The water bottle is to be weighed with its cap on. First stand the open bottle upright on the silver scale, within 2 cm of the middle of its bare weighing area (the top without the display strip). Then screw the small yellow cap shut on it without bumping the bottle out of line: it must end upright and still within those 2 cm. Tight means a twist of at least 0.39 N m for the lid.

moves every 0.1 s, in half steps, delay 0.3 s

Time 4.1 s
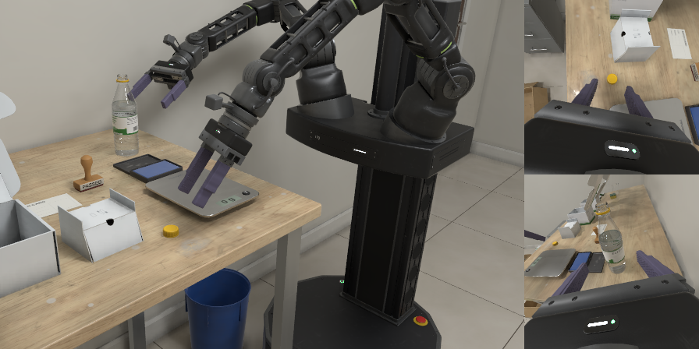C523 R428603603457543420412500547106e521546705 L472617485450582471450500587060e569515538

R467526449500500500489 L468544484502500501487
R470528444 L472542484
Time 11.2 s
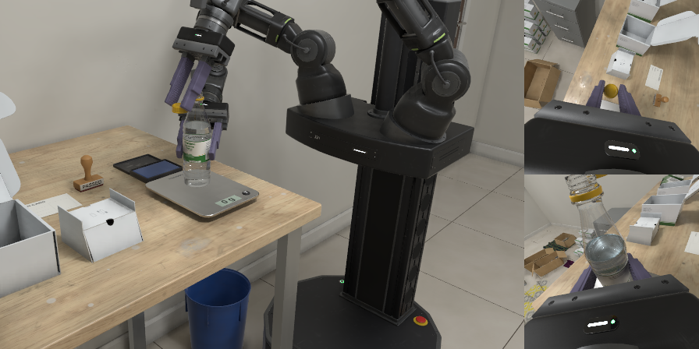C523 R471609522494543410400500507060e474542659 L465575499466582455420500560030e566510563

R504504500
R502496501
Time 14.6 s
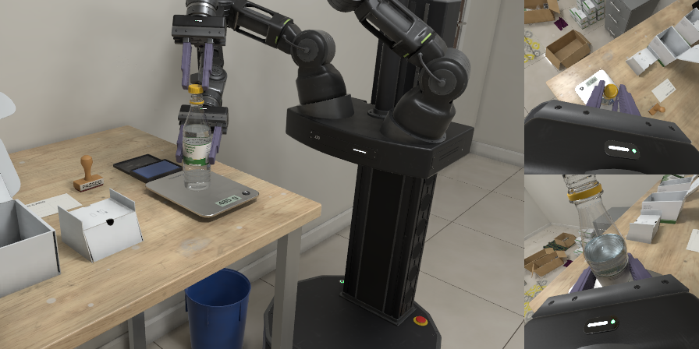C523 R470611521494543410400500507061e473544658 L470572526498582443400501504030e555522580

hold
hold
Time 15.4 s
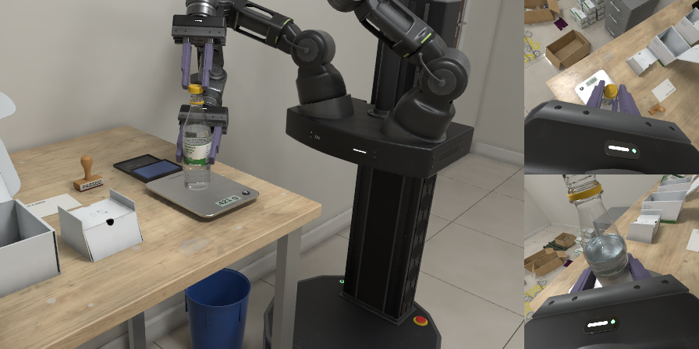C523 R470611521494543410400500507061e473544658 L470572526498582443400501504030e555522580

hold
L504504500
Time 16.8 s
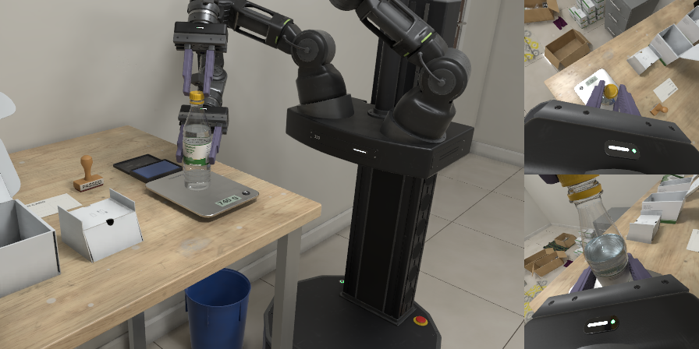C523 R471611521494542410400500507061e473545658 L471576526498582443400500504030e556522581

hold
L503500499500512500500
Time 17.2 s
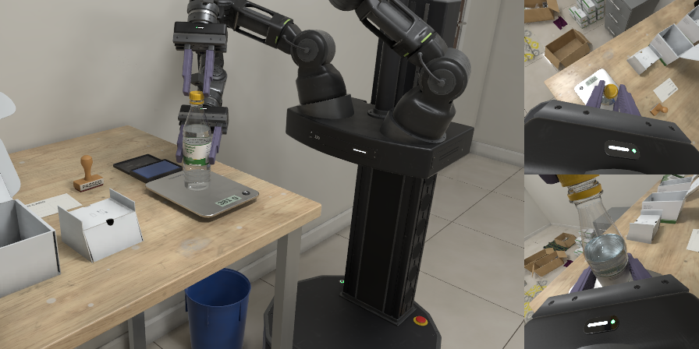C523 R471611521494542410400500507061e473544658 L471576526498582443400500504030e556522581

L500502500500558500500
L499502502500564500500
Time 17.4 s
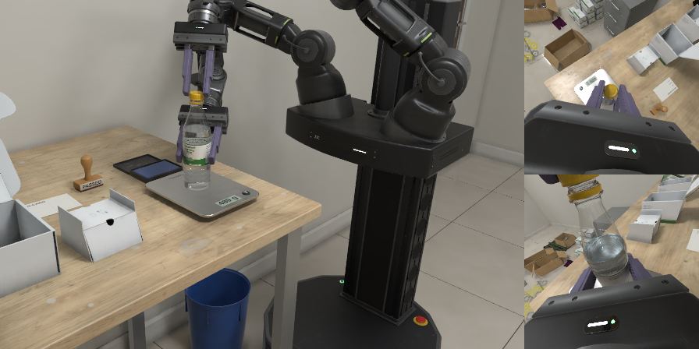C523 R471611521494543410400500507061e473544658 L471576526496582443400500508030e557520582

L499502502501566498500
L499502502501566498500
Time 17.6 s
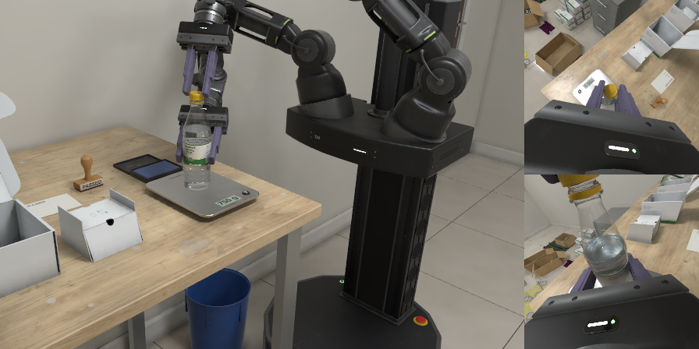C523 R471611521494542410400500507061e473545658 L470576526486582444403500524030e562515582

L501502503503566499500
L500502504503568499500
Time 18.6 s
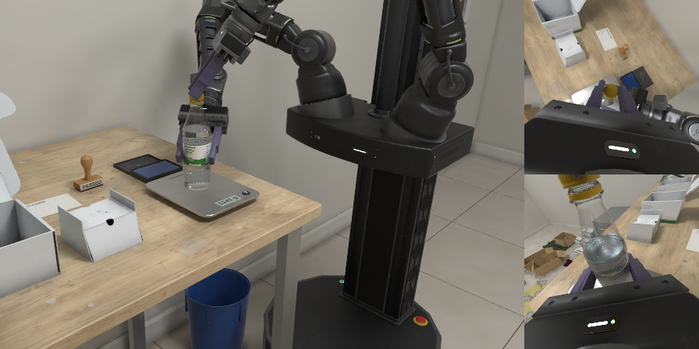C523 R470611521494543410400500507061e473544658 L469576528443582497494500600030e588499547

L505502507502566501500
L506502506500566500500
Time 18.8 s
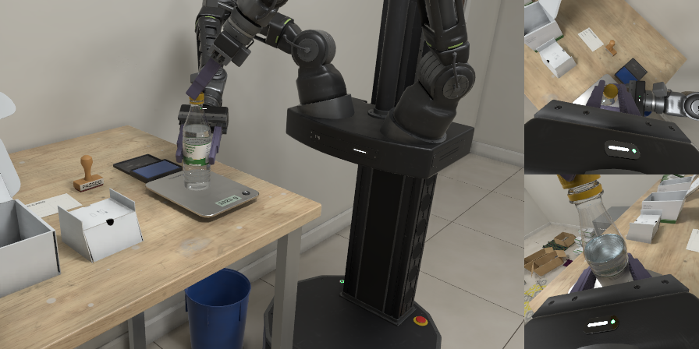C523 R470611521494543410400500507061e473544658 L469576528443582507513500599030e588502540

L506502506501564498500
L507502504503550499500
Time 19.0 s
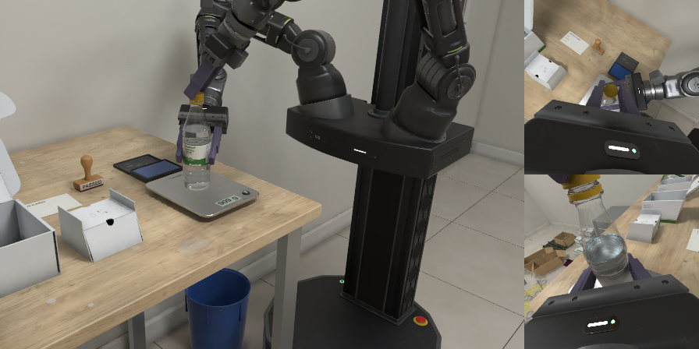C523 R471611521494543410400500507061e473543658 L469576529449582525544500590030e585507534

L507502504502534501522
L505502503502518501500
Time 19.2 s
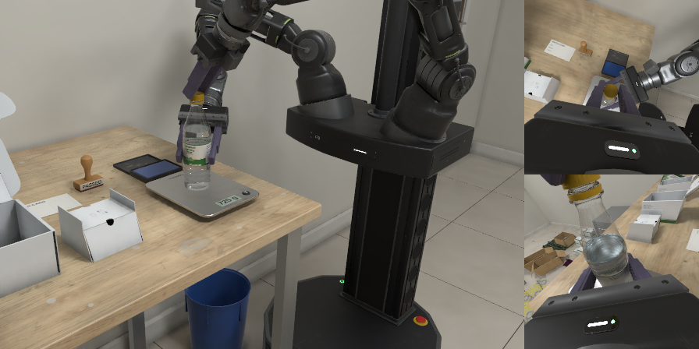C523 R471611521494543410400500507061e473543658 L469576529456582537565500576030e580512529

hold
L504502500
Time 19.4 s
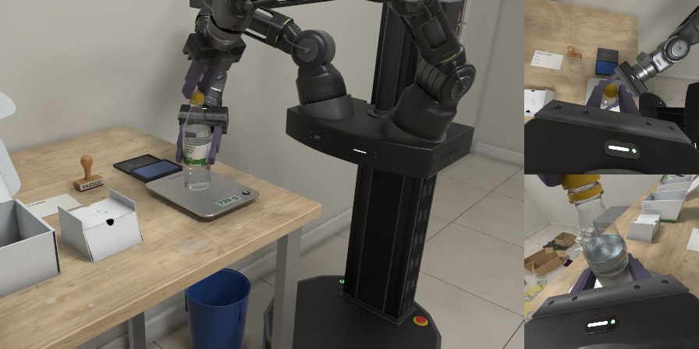C523 R471611521494543410400500507061e473543658 L470576529465582545579500562030e574518527

hold
hold
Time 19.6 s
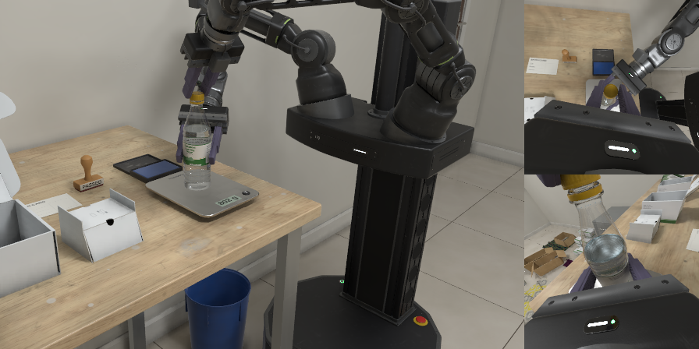C523 R471611521494543410400500507061e473544658 L470576530468582548583501555030e572521526

L503498499
hold
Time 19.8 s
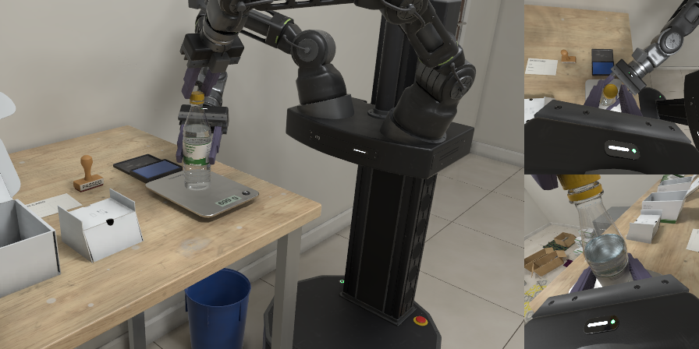C523 R471611521494543410400500507061e473544658 L470577530468582548584500555039e572521526

L503498499500496500500
L504500498500484500500
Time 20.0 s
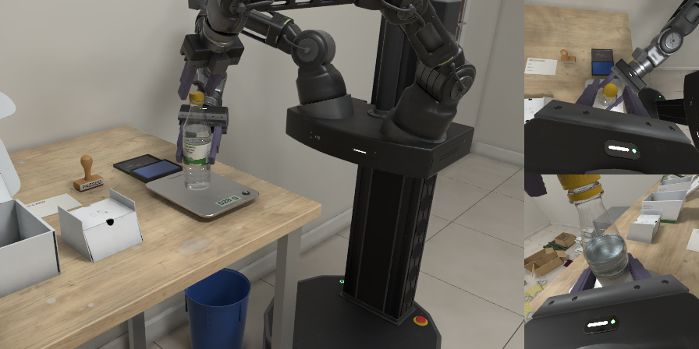C523 R471611521494543410400500507061e473544658 L470577530468582548584500555052e572521526

L502500497500468500500
L502498497500444500500
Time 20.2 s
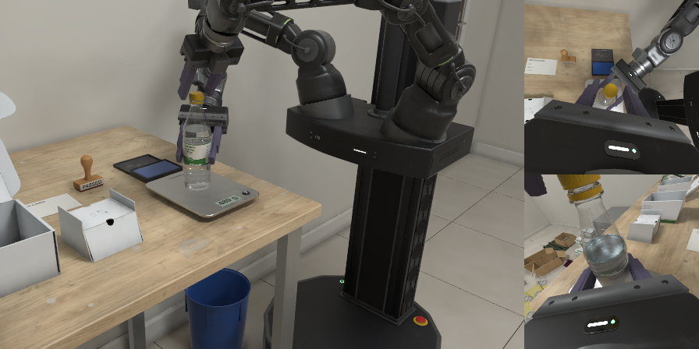C523 R471611521494543410400500507061e473544658 L470577530468582548583500555052e571521526

L502498497498426499500e562430545
L502496497498418499500
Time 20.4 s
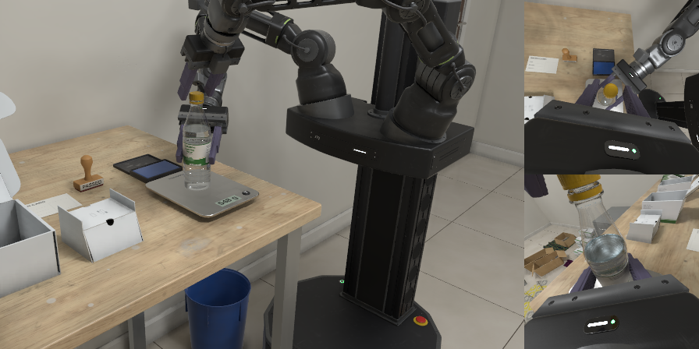C523 R471611521494543410400500507061e473544658 L470577530467582548582500557052e573519526

L501496494500416500500
L502498492500416500500
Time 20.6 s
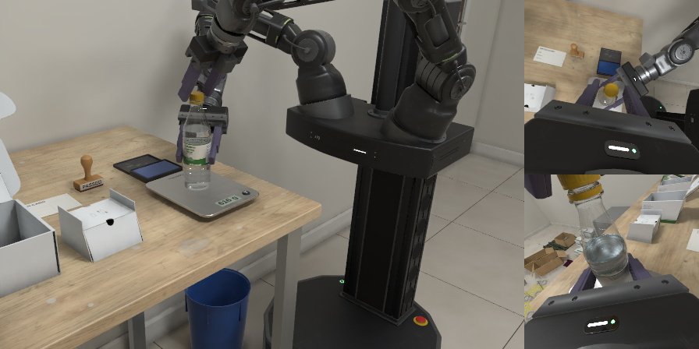C523 R471611521494543410400500507061e473544658 L470577529457582539567499574052e579513528

L501500494498416499500
L502500497498418499500
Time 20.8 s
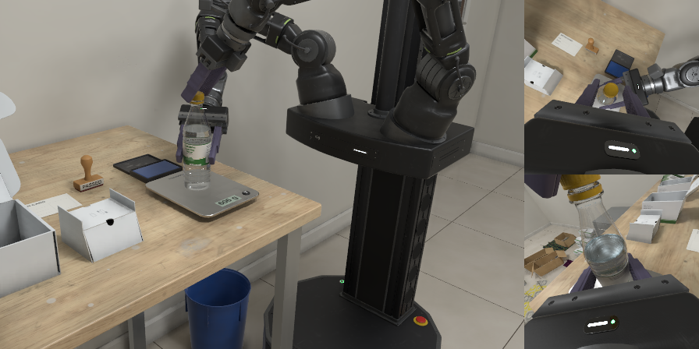C523 R471611521494543410400500507061e473544658 L470577529448582524541499591052e585506535

L502498497498418499500
L503498495498416499500e455506617
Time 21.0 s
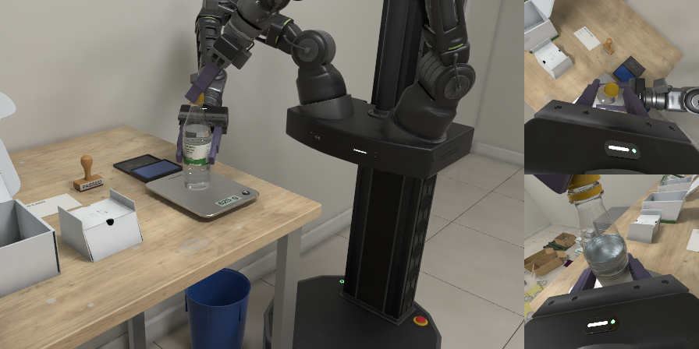C523 R471611521494543410400500507061e473544658 L470577528444582511518499598052e589501542

L503496495498414499500
L505494496497414498500
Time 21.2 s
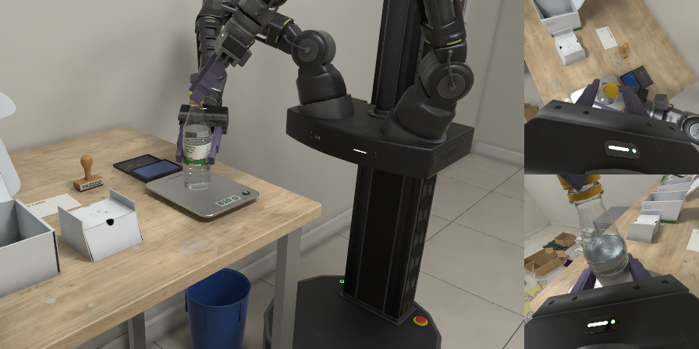C523 R471611521494543410400500507061e473544658 L470577528444582489479499598052e588499552

L506496497497416498500
L508496498497416498500
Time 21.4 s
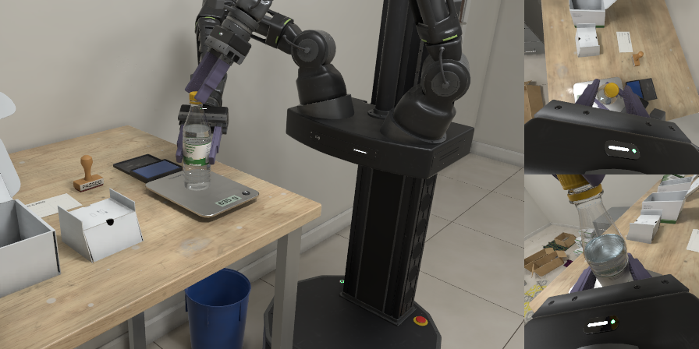C523 R471611521494543410400500507061e473544658 L470578527450583473450498587052e583499563

L508498498498418499500
L506502501498436499500
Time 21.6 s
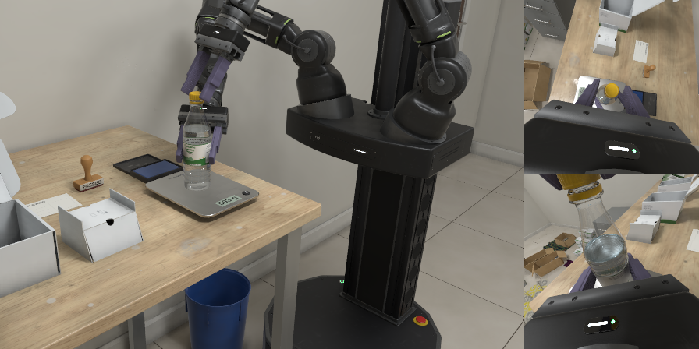C523 R470611521494543410400500507061e473544658 L470577526462583458425499566052e576503574

L506502501498456499466
L506500501500478500500
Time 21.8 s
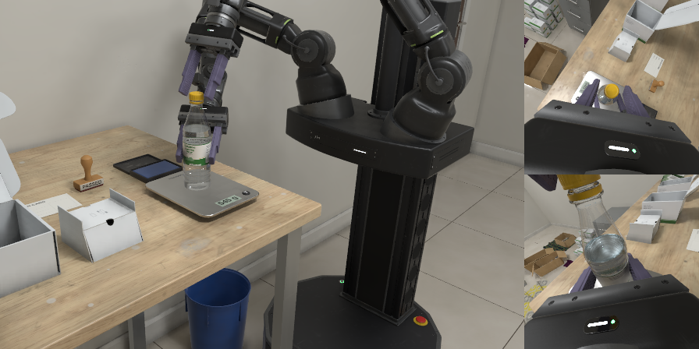C523 R470611521494543410400500507061e473544658 L470577526477583448408500539052e568510581

L504500500500494500500
L504498500
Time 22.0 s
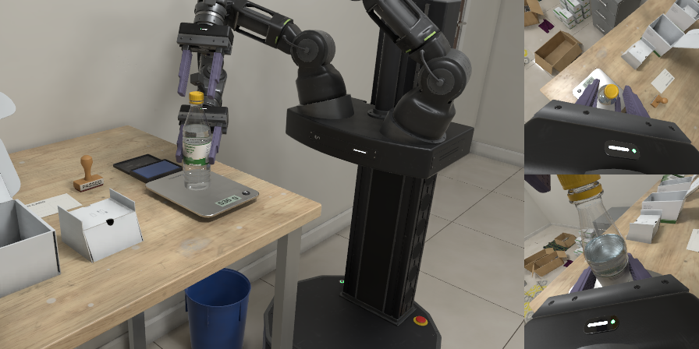C523 R470611521494543410400501507061e473544658 L471577526492582444401500514052e560518582

hold
hold
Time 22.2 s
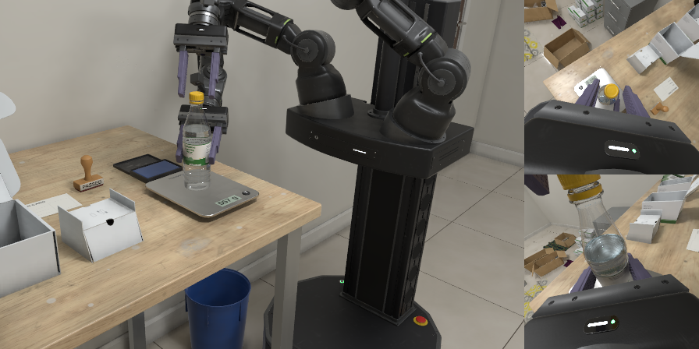C523 R470611521494543410400500507061e473544658 L471577526497582443400500505052e556521581

hold
hold
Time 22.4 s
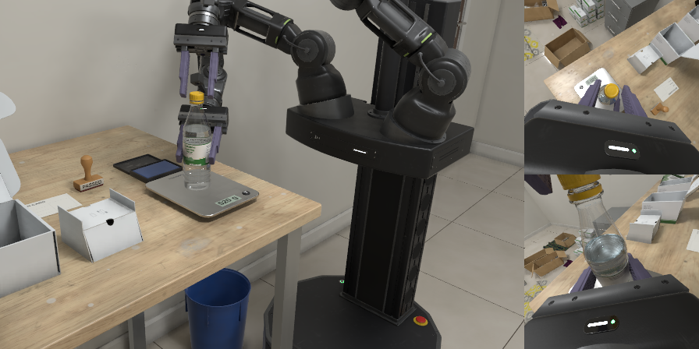C523 R471611521494543410400500507061e473544658 L471577526497582443400500504042e556522581

hold
hold
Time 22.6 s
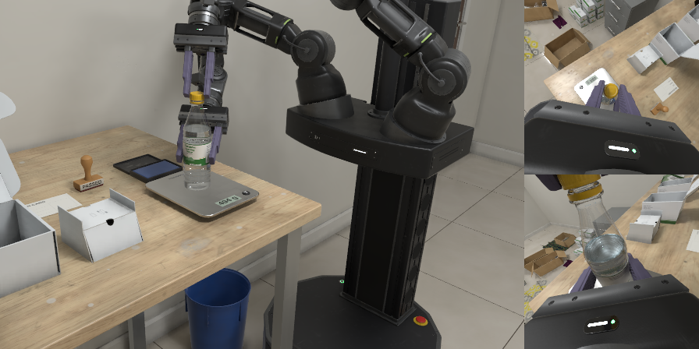C523 R471611521494543410400500507061e473544658 L471577526497582443400500505031e556522581

L503500499500512500500
L503500499500528500500
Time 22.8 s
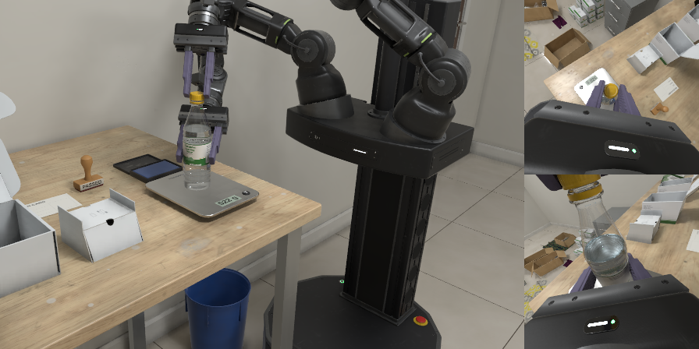C523 R471611521494543410400500507061e473544658 L471577526497582443400500505030e556522581

L501500498500546500500
L500500500500562500500
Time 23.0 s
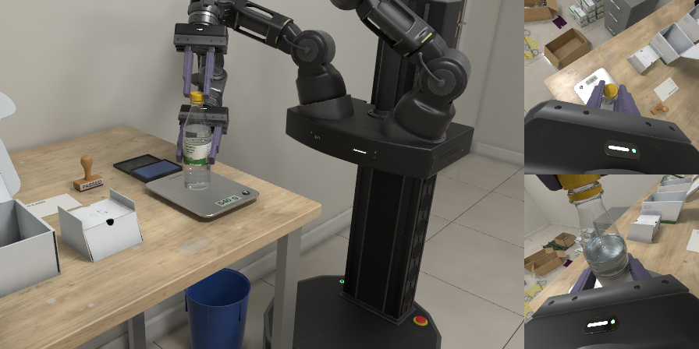C523 R471611521494543410400500507061e473544658 L471577526497582443400500505030e556522581

L499500502500568500500
L501500503500570500500
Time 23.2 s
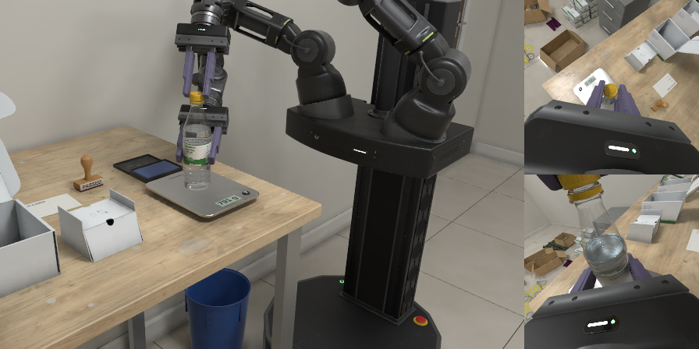C523 R471611521494543410400500507061e473544658 L471577526491582444401500515030e560518582

L500500504500572500500
L500502504500572500500
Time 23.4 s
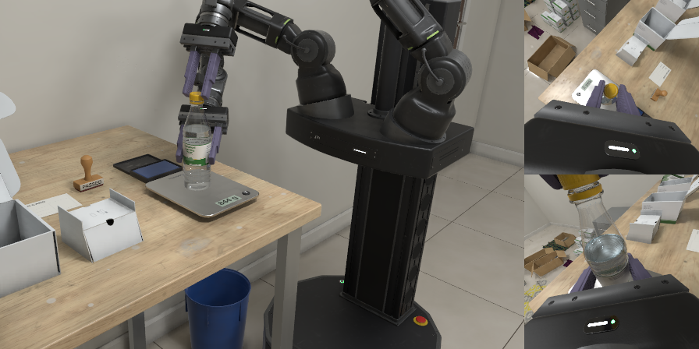C523 R471611521494543410400500507061e473544658 L470577526479582447407500537030e567511581

L501502505500570500500
L501502505502570501500
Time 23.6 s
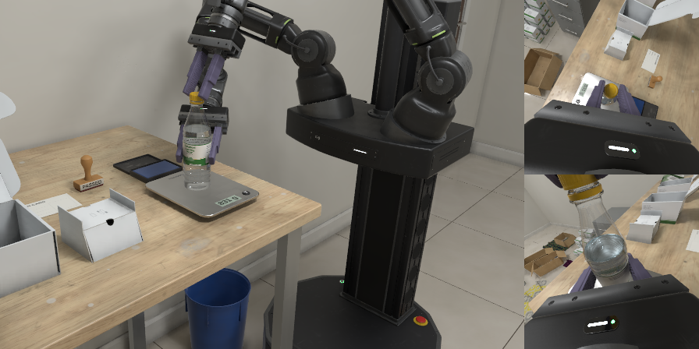C523 R471611521494543410400500507061e473544658 L470577526465582455420500560030e574504577

L501502505503572499500
L502500504502570501500
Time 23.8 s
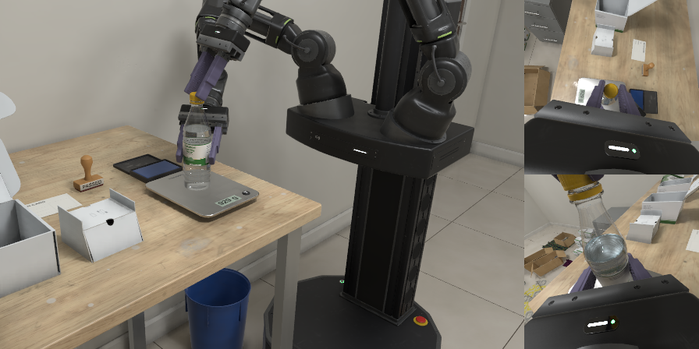C523 R471611521494543410400500507061e473544658 L470577527454582466440500580030e581500569

L504500505502560501500
L504500505500548500500
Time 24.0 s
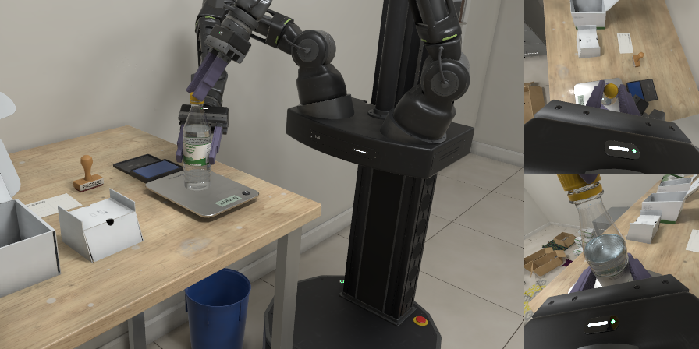C523 R471611521494543410400500507061e473544658 L469577527447582479463500593030e585498559

L504500505500538500500
L503500502502530501500
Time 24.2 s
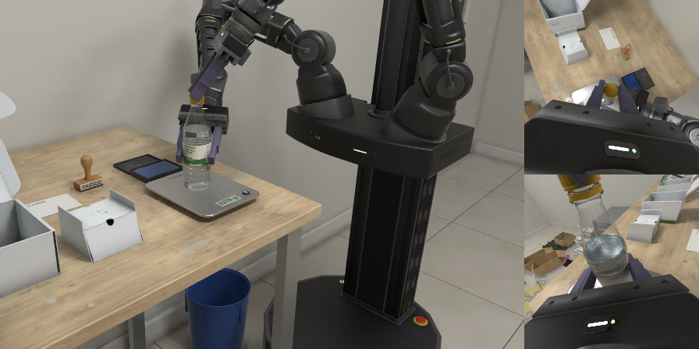C523 R471611521494543410400500507061e473543658 L469577528443582494489500599030e588499549

L503500502502526501500
L503500502500524500500
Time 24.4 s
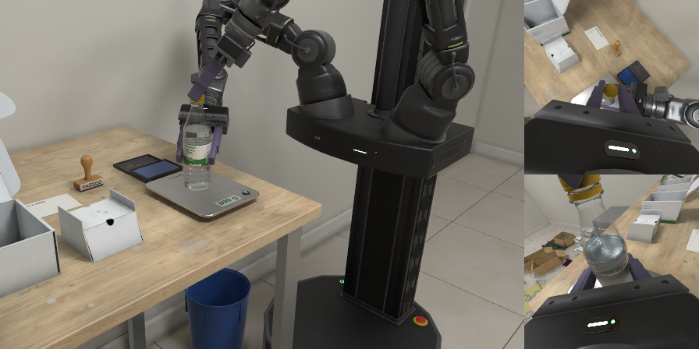C523 R471611521494543410400499507061e473543658 L469577528443582502504500600030e589501543

L503500502500524500500
L503500502502526501500
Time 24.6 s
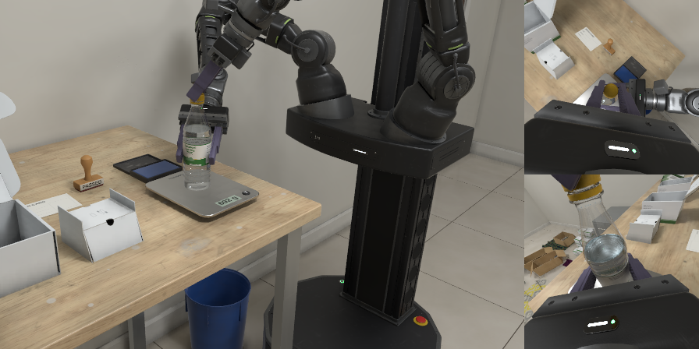C523 R471611521494543410400499507061e473543658 L469577528444582511519500598030e588502539

L504500500502528501500
L506500501500526500500
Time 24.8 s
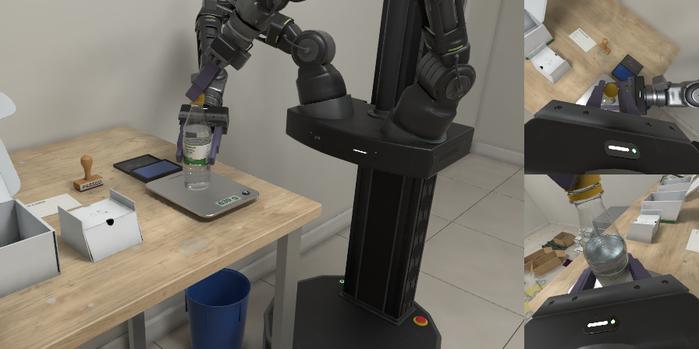C523 R471611521493543410400500507061e473543658 L469577528445582516528500596030e588504537

L504500500500520500500
L504500500500514500500
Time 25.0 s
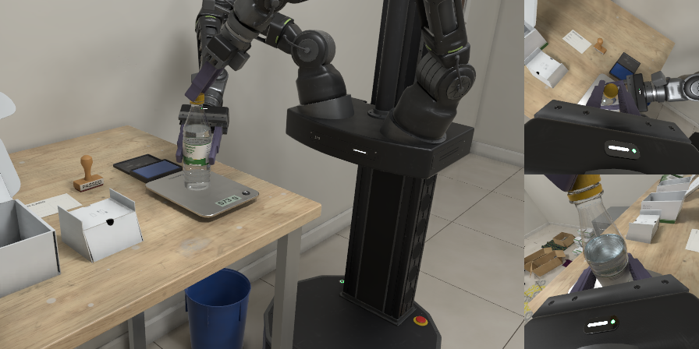C523 R470611521493543410400500508061e473543657 L469577528446582521537500593030e587505535

L504500500500512500500
L504500500500512500500
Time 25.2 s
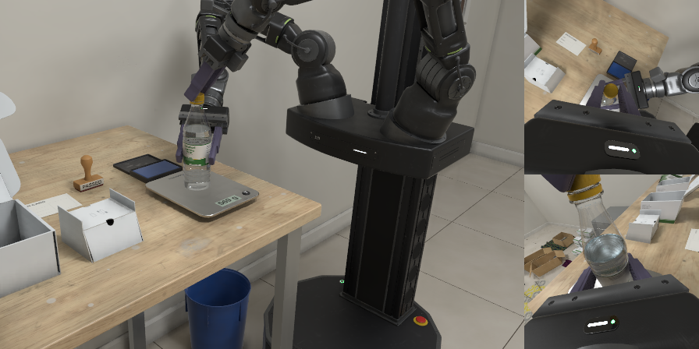C523 R470611521492543410400500508061e473543657 L469577529448582526545500589030e585507533

R503498499500500500500 L503498499500498500500
hold
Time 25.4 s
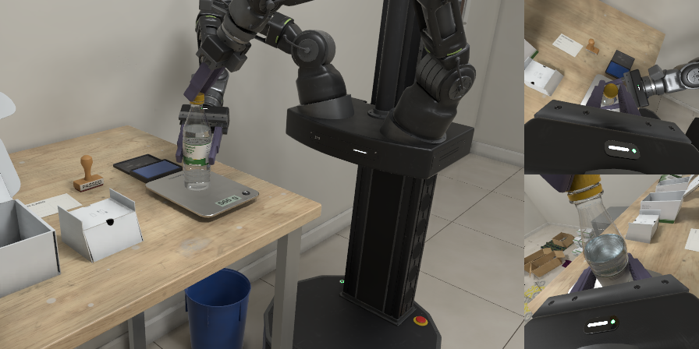C523 R470611521492543410400500508061e473543657 L469577529449582528548500588030e585508532

hold
R502498501
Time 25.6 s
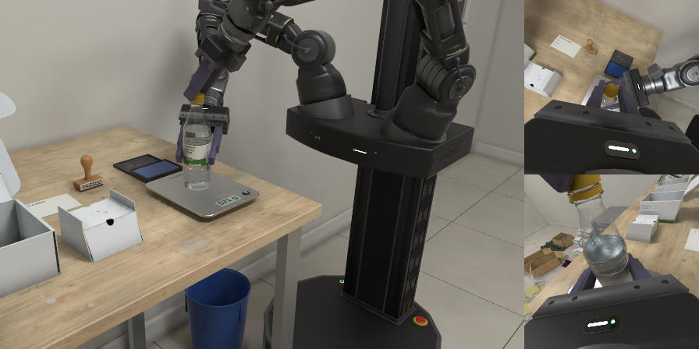C523 R470611521492543410400500509061e473543657 L469577529450582530551500586030e584509531

hold
R502498501500502500535 L503498502499498502528
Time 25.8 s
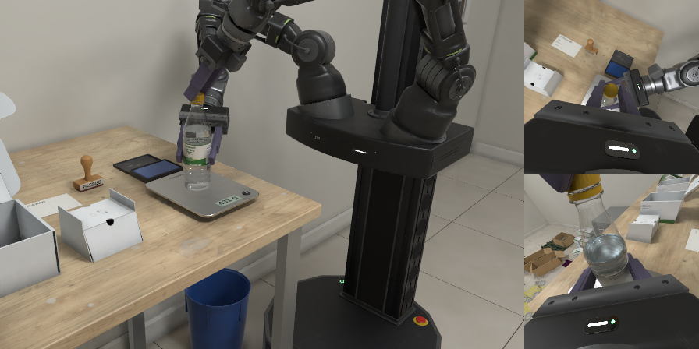C523 R471611521493543410400500508061e473543657 L469577529450582529550500587030e584508532

hold
hold
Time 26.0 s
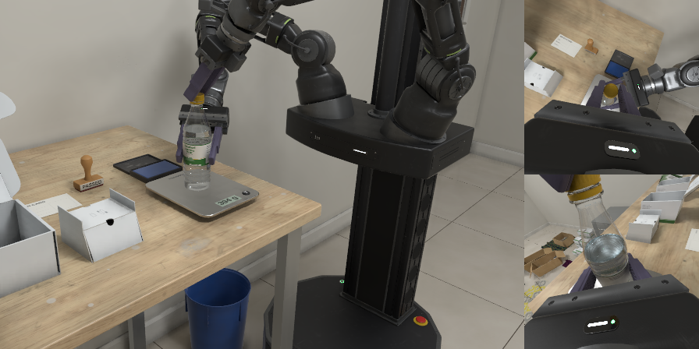C523 R471611521493543410400500508061e473543657 L469577529450582529550500587030e584508532

hold
hold
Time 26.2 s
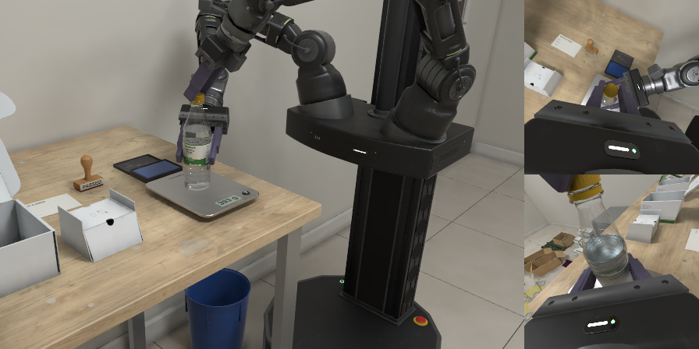C523 R471611521493543410400500508061e473543657 L469577529450582529550500587030e585508532

hold
L503498499
